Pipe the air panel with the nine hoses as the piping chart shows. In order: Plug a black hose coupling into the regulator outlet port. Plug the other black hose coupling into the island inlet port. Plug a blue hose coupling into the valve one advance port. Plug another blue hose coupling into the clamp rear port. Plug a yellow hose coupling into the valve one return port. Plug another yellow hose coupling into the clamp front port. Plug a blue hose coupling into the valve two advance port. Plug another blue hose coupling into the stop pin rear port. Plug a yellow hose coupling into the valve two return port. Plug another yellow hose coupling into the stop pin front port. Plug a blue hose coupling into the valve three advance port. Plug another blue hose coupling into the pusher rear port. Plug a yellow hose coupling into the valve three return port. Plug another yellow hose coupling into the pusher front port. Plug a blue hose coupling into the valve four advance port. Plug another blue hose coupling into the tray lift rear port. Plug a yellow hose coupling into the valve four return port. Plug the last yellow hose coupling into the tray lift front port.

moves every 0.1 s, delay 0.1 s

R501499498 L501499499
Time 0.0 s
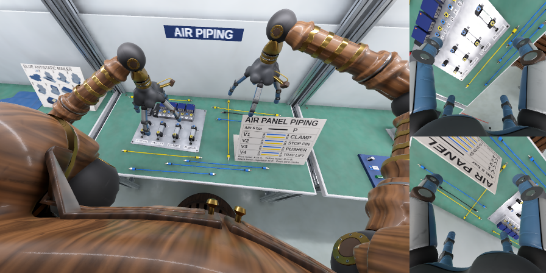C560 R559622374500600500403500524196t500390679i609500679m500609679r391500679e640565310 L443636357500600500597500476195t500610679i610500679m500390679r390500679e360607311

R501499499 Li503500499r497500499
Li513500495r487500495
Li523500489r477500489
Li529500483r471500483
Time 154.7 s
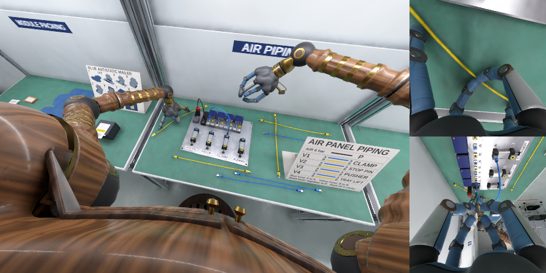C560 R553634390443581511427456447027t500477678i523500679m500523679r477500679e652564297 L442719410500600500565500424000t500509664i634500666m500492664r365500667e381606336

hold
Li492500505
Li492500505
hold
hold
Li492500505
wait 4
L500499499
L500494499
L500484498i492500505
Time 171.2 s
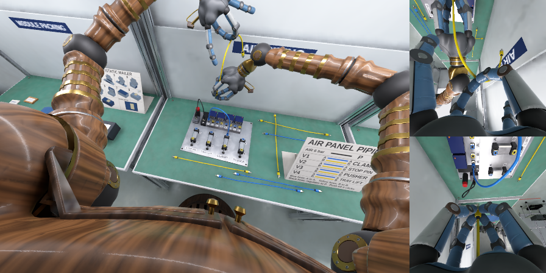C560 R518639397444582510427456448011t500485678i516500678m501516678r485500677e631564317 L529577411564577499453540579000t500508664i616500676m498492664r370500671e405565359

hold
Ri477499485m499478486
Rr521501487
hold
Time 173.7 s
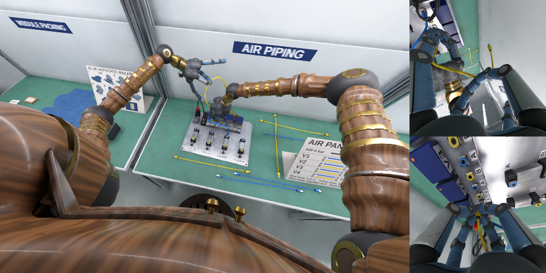C560 R517692400471593520406475478009t500486678i515500678m501515677r486499677e609573329 L508640420579560509475518595000t500508664i616500676m498492664r370500671e389620333

R501508497 L498510498502501499500e502507496
R501506498 L498506499
R501504499 L499503499
hold
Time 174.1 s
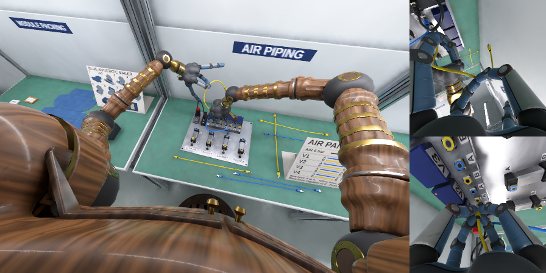C560 R516695399470593520406475478009t500486678i515500678m501515677r486499677e608575329 L507643420580559510476517596000t500508664i616500676m498492664r370500671e389622331

hold
hold
hold
hold
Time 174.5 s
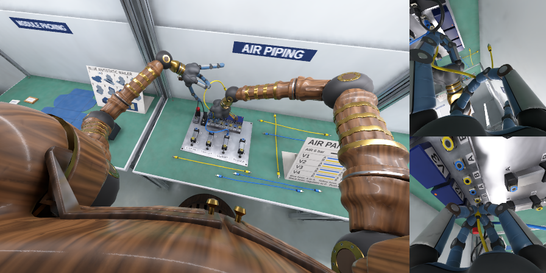C560 R516695399470593520406475478009t500486678i515500678m501515677r486499677e608575329 L507643420580559510476517596000t500508664i616500676m498492664r370500671e389622331

hold
hold
hold
hold
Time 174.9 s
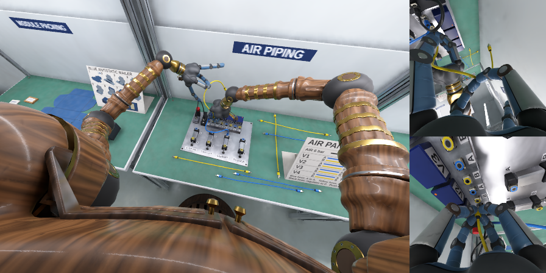C560 R516695399470593520406475478009t500486678i515500678m501515677r486499677e608575329 L507643420580560510476517596000t500508664i616500676m498492664r370500671e389622331

hold
R502503500500501501500t500519488i472500481m499473482r526501482
R503507501500501502500t500522485i468500477m499469478r530501478
R503509500t500523485i468500476m499469477
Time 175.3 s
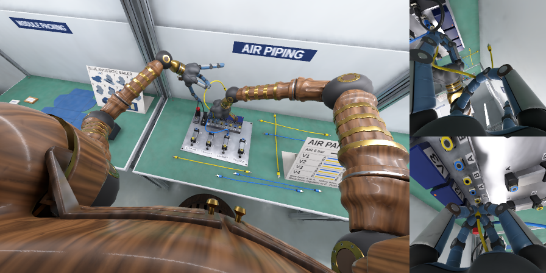C560 R517696399469593520406473479009t500486678i515500678m502515677r487499676e609577329 L507643420580560510476517596000t500508664i616500676m498492664r370500671e389622331

R502508500
R501508500i467500476m498468477r530500478
R501507500
R501505501
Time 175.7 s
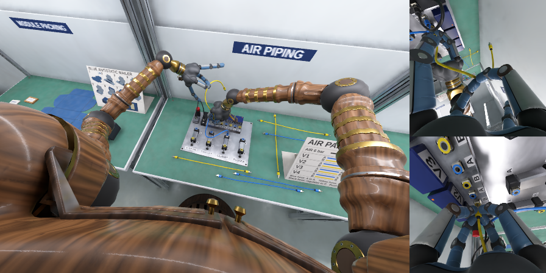C560 R517699399468593520406472478009t500486677i515500678m503515677r487500676e609579329 L507643420580560510476517596000t500508664i616500676m498492664r370500671e389622332

hold
hold
hold
R501503500
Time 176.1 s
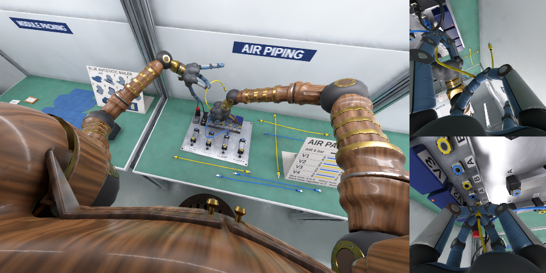C560 R517699400468593520406472478009t500486677i515501678m502515677r487500676e609579329 L507643420580559510476517596000t500508664i616500676m498492664r370500671e389622332

hold
hold
R501508501t500524484i465499474m498466475r532500476
R501513501t500525482i464499472m498465473r533500474
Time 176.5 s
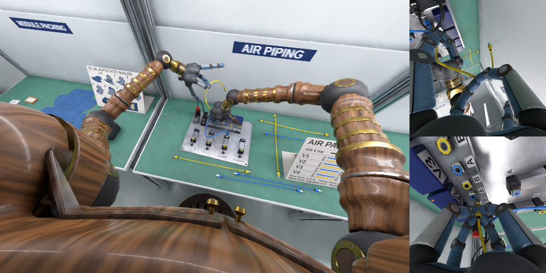C560 R517699400468593520406472478008t500487677i515501678m503515677r487500676e609580329 L507643420580559510476517596000t500508664i616500676m498492664r370500671e389622332

R501517501
R501519501
R501518500
R501512500
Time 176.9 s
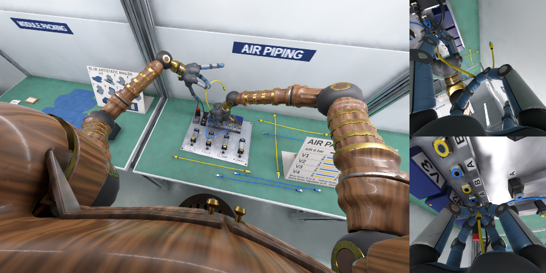C560 R517702401468592521406472478007t500488676i515502677m504515677r487500676e608583330 L507643421580560510476517596000t500508664i616500676m498492664r370500671e389622333

R500508500e494503502
R500503500e494499503
R500502500
hold
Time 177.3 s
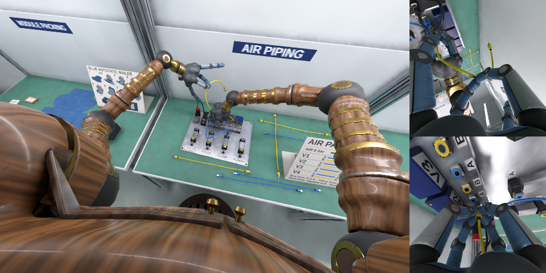C560 R517701400468593520406472479008t500488676i515502677m504515677r488500676e608581329 L507643420580560510476517596000t500508664i616500676m498492664r370500671e389622332

hold
hold
hold
hold
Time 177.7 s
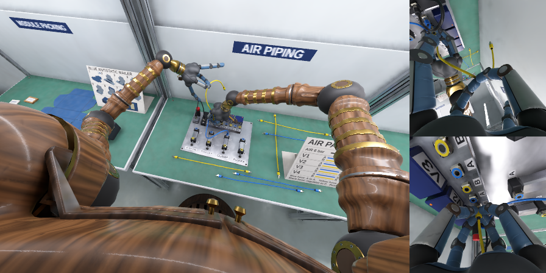C560 R517701400468593520406473478008t500488676i515502677m504515677r488500676e608581329 L507643420580560510476517596000t500508664i616500676m498492664r370500671e389622332

hold
hold
hold
hold
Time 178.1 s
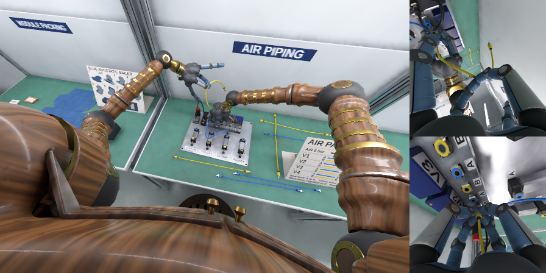C560 R517701400468593520406473479008t500488676i515502677m504515677r488500676e608581329 L507643420580559510476517596000t500508664i616500676m498492664r370500671e389622332

hold
Rt500522485i465498474m496465474r532500476
Rt500513491i476498484m496476484r521500486
Rt500499499i495498497m496495497r502500498
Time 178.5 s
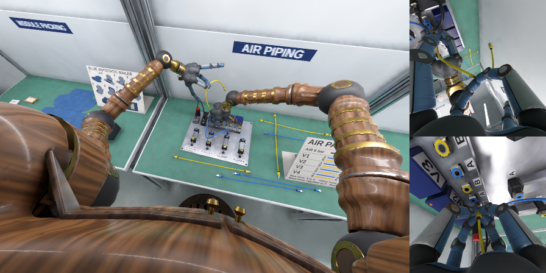C560 R517701400468593520406473479008t500487676i515502677m504515677r487500676e608581329 L507643420580559510476517596000t500508664i616500676m498492664r370500671e389622332

Rt500491503i506498502m496506502r492500503
Rt500491503i507499502m496507502r490500503
Rt500492502i507499502m496507502r491501503
Rt500497500m496505501r496500501
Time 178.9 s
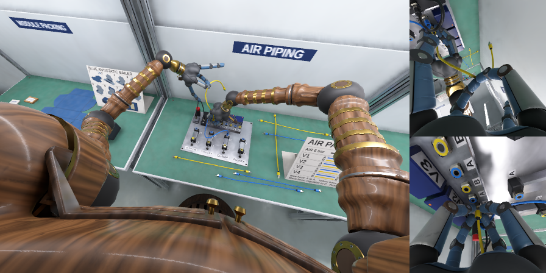C560 R517702400468593520406473478024t500478679i521500679m502522679r480500678e608581329 L507643420580559510476517596000t500508664i616500676m498492664r370500671e389622332

Ri501500500r497500501
Ri499500500m496501500
Rt500500501r497499501
R502499500t500501500i498500499m497498499r500499500
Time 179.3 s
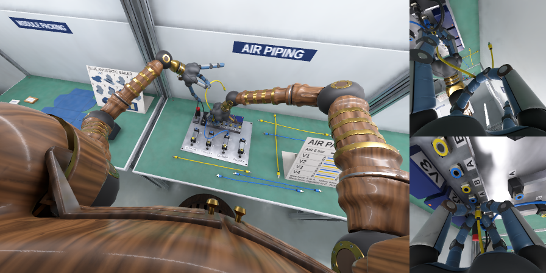C560 R517702400468593520406472478026t500478678i522500679m501524679r480501678e608581329 L507643420580560510476517596000t500508664i616500676m498492664r370500671e389622332

R503494499t500503499i493500497m498493497r505499498
R505489498t500505497i491500495m499490495r508499496
R510484498t500499500i502500501m499498500r498500501
R515482498
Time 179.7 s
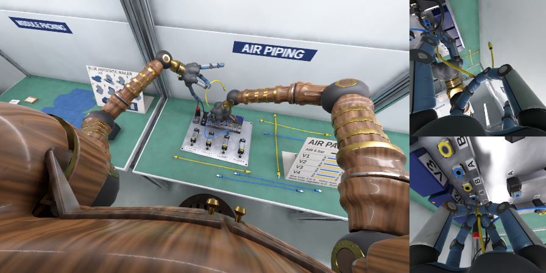C560 R519698399469593521406473479018t500482677i516500676m501519677r484500676e611578328 L507643420580559510476517596000t500508664i616500676m498492664r370500671e389622331

R516484498i506500503m498503502e509490497
R514489499t500499501m498499500
R508494499
Rm498493497
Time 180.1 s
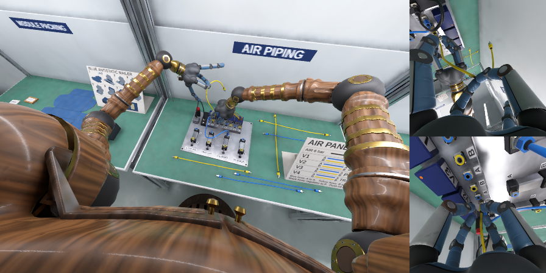C560 R523694399469593520406473479030t500478679i522500679m501528682r478500679e615575326 L507644420580559510476517596000t500508664i616500676m498492664r370500671e389622331

Rm498491496
Rm498490495
Rm498489495
Rm498488494
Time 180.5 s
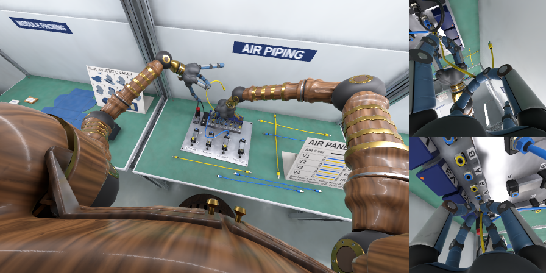C560 R523694399469593520406473479029t500478679i522500679m501527681r478500679e615575326 L507644420580559510476517596000t500508664i616500676m498492664r370500671e389622331

R504498500500500500500t500497500i503500500m497490494r497500500
R512497502500499499500t500492500i508500500m497496494r492500500
R522495504501498499500t500487500i513500500m498504495r487500500
R535493507501496498500t500486500i515500500m498507494r485500500e516500491 L502498498501502499500
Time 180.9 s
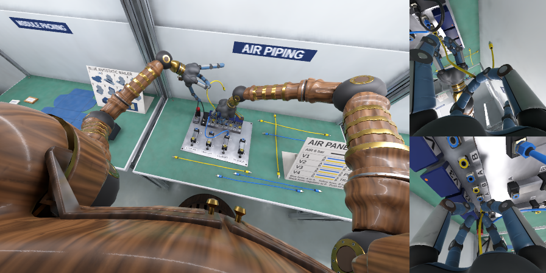C560 R528694399469593520406474477043t500471679i528500678m501533680r472500678e617575325 L507644420580559510476517596000t500508664i616500676m498492664r370500671e389622331

R545492510501495498500m497504494e518501490 L503497497502504499500
R548492511501494498500m500507500e519502488 L504497496503506500500
R546492510502494497500m501505503e516503490 L505496495503507499500
R541490510502494496500m502503504e513501491 L505496495503508499500
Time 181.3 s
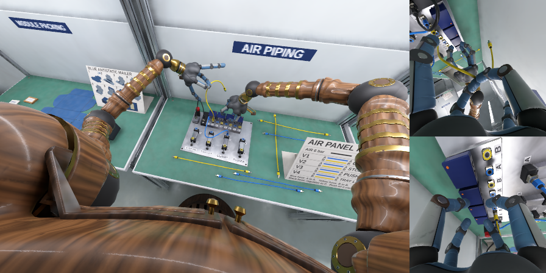C560 R547690405471594519408478468057t500461679i539500679m499537676r461500679e626573320 L508642419581558505484513598000t500508664i616500676m498492664r370500671e390622332

R535485510501493496500e508499495 L505497494503509499500
R525476512501492496500e503493498 L505496495504508499500
R513469513502491496500e497488503 L505496495503508499500
R503461515502490495500e490482508 L503496496503507499500
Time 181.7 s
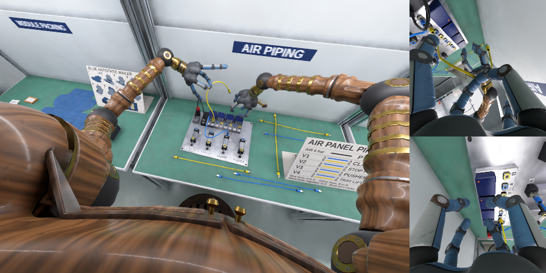C560 R558683410474595518411484458058t500461679i539500679m500539679r461500679e629571318 L510641417582557499496509600000t500508664i616500676m498492664r370500671e392622334

R497456515502489494500e486481511 L503498496502505500500
R494454515502489494500e485480510
R494455514502489494500e484481510
R495463511502491495500e485485509
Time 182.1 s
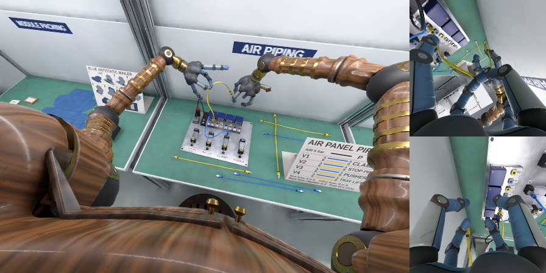C560 R557664417479596518418493443058t500461679i539500679m500539679r461500679e625561320 L511641416582557495502507600000t500508664i616500676m498492664r370500671e393621336

R497473508502494497500e488489507
R499485504501497498500e492496504
hold
hold
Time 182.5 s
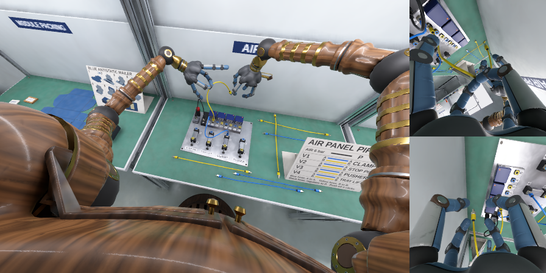C560 R556653420483597518423498437058t500461679i539500679m500539679r461500679e622554322 L511640416582557495502507600000t500508664i616500676m498492664r370500671e393620336

hold
hold
hold
hold
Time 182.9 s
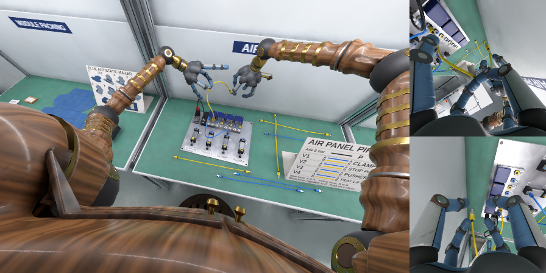C560 R556654420483597518422498437058t500461679i539500679m500539679r461500679e621554322 L511640416582557495502507600000t500508664i616500676m498492664r370500671e393620336

hold
hold
hold
hold
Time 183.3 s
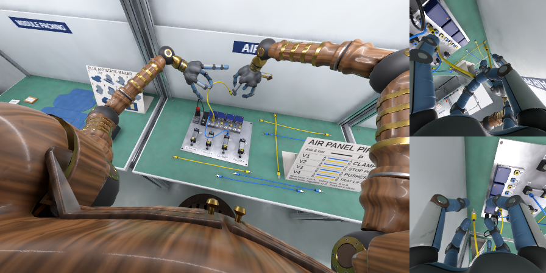C560 R556654420483597518422498437058t500461679i539500679m500539679r461500679e621554322 L511640416582557495502507600000t500508664i616500676m498492664r370500671e393620336

R488503505501500498500t500501500i498500500m500498500r502500500
R476507511503500497500t500507498i490500497m500490497r510500497
R472509512504501496500t500501500i499500500m500499500r501500500e469506518 L500499499
R476509511503501496500t500506498i491500497m500491497r509500497e470504515
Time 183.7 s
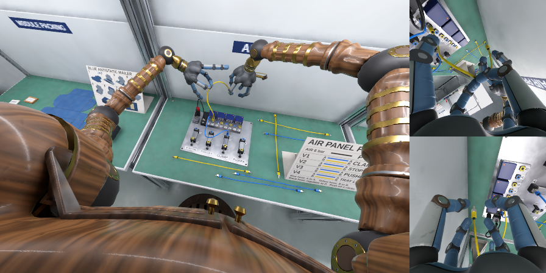C560 R548657424486597521422502437048t500465678i534500677m500533677r466500677e613555327 L511640416582557495502507600000t500508664i616500676m498492664r370500671e393620336

R483510507t500498501i503500502m500503502r497500502
R491512503501500499500
R498507501m500505502
R500502499
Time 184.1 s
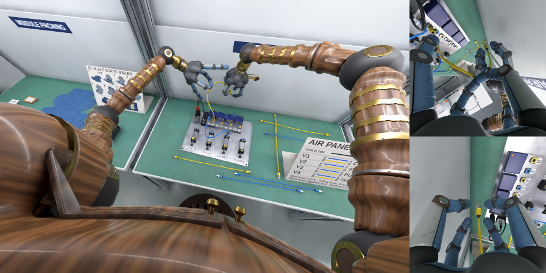C561 R543661427489597522422505437052t500464679i536500679m500536679r464500679e607558330 L511640416582557495502507600000t500508664i616500676m498492664r370500671e394620336

Ri501500500r499500500
hold
hold
hold
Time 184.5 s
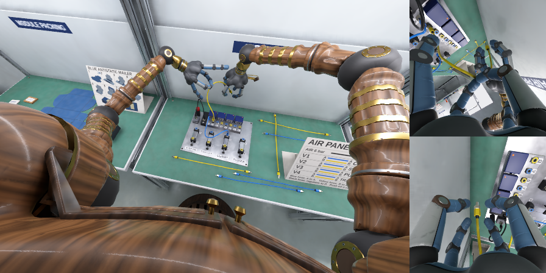C560 R542661427489597522422505437054t500464679i537500679m500537679r463500679e607558330 L511640416582557495502507600000t500508664i616500676m498492664r370500671e393620336

Rt500501500i498500500m500498500r502500500
Rt500507500i493500500m500492500r507500500
R501499498t500512500i488500500m500488500r512500500
Rt500512500i488500500m500487500r512500500
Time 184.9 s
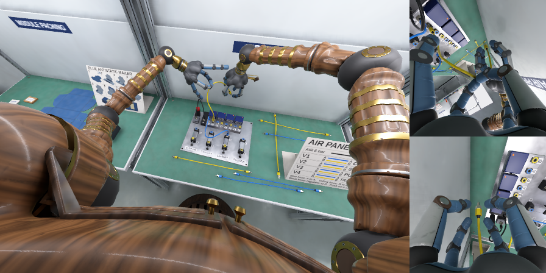C560 R542661427489597522422505437045t500468679i533500679m500533679r467500679e607558330 L511640416582557495502507600000t500508664i616500676m498492664r370500671e393620336

Rt500512500i487500500m500487500r513500500
Rt500512500i487500500m500487500r513500500
Rt500504498i494500497m500494497r506500497
Rt500501500i497500499m500497499r503500499
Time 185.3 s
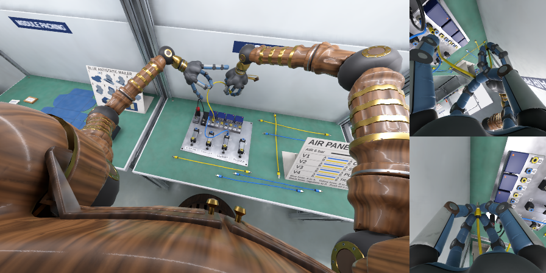C560 R542661427489597522422505437014t500483679i517500679m500517679r483500679e607558330 L511640416582557495502507600000t500508664i616500676m498492664r370500671e394620336

Rt500502499i496500498m500495498r504500498
Rt500510497i486500494m500486494r514500494
Rt500516491i477500486m500476486r524500486
Rt500518489i474500483m500474483r526500483
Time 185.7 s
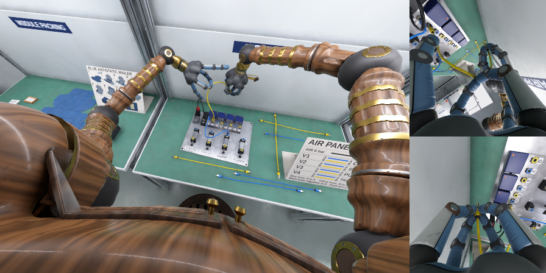C560 R542661427489597522422505437010t500485679i515500678m501514678r485499678e607558330 L511640416582557495502507600000t500508664i616500676m498492664r370500671e393620336

Rr525501484
Rm499475484r524501485
Rm498475484
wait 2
Lt500482483i501500500m502527473
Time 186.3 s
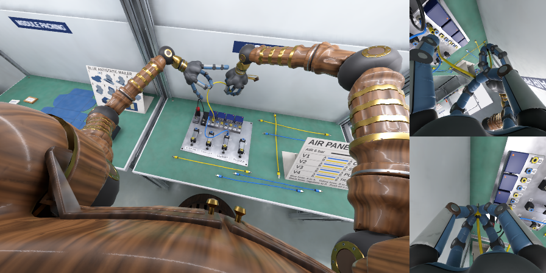C560 R542661427489597522422505437009t500485678i515501678m501514678r486499678e607558330 L511640416582557495502507600000t500508664i616500676m498492664r370500671e393620336

Lt500491489i510500495m502515483r495500496
Lt500505496i519500490m502498494r490500493
Lt500511499i523500486m502489499
Lt500511501i519500487m503488500r491500493
Lt500508502i513500490
